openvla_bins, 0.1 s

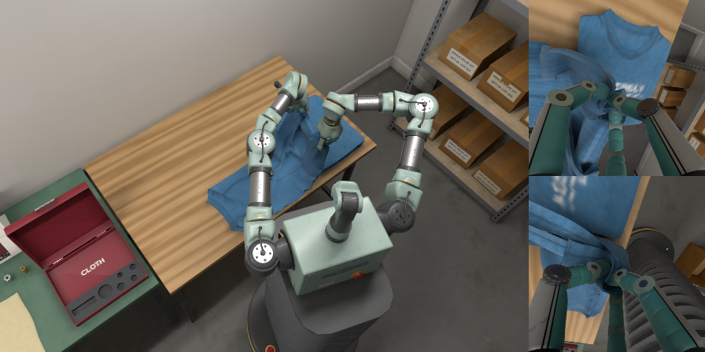R 237 -124 1707, -2 50 87, 40 80 -45, 14, tips 0 -18 143, -8 -5 140, -16 8 143. L 132 -278 1788, 10 19 98, 11 -98 18, 12, tips 0 -5 144, 15 -10 143, -15 -11 144. Base. Camera 2445, 2 -50 -87

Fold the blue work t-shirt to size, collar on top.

129 127 127 128 128 128 32 128 128 128 128 128 128 128 128 128 130 127 127 129 128 128 35 128 128 128 128 128 128 128 128 128 128 128 128
